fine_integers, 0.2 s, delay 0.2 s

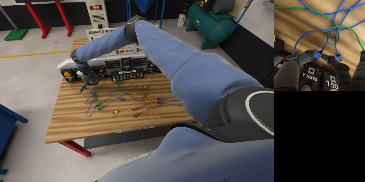R 926 -70 922, 22 -9 -97, -1 100 -9, 64, tips 0 -15 174, 15 126 155, -15 17 178. Base. Head -30 53. Camera 124 -42 1753, 52 -31 -80, -51 -86 0
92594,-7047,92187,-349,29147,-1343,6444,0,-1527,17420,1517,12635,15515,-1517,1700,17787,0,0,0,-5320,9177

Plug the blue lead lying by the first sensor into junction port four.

90083,-8602,95636,1407,29169,-1508,4931,0,-990,17188,1517,12633,15518,-1517,631,17385,-2,1,2,-5314,9175
